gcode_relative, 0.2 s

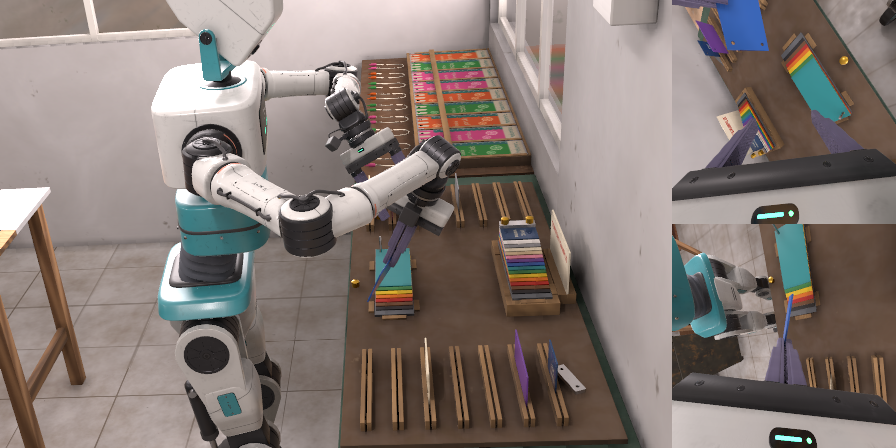R 383 -253 191, -34 24 -91, 83 -39 -41, 2. L 429 -14 186, 43 -36 -83, -69 46 -56, 100. Base. Camera 263 -1727 1039, 1 89 -46, 100 -5 -7

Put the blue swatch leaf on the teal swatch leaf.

T1 G91 G1 X17.3 Y44.1 Z1.6 A2.3 B5.5 C-4.3 S0.2
T2 G91 G1 X4.2 Y-3.6 Z13.8 A-2.3 B-5.5 C-4.8 S100.2
